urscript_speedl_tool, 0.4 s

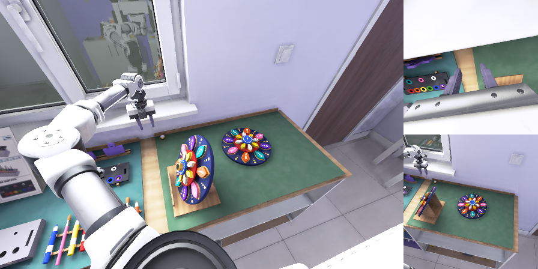R -264 510 569, 1 100 1, 94 -1 35, 43. Base. Camera 1438, 0 71 71, 100 0 0

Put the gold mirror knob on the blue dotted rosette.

speedl(in_tool([0.015, 0.027, 0.082, -0.16, 0.41, 0.29]), a=5)
rq_move(155)
set_base([0.000, 0.000, 0.000])
